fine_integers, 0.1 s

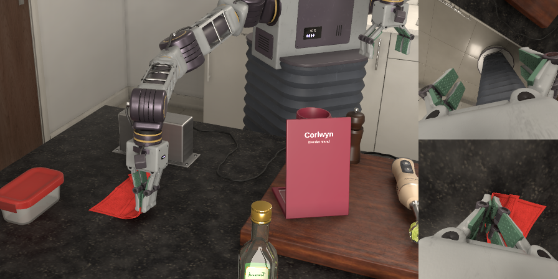R 603 -770 41, 8 -8 -99, -73 -69 -1, 2. L 430 -6 270, 0 0 -100, 0 -100 0, 112. Camera 1790 -1123 761, -84 36 -41, 39 92 2
60272,-77019,4057,28470,-12243,1680,225,43022,-643,26995,-31394,-9,29,11200

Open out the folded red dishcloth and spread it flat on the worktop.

60819,-76649,3116,28474,-12231,1765,0,43004,-640,27005,-31406,-11,14,11200
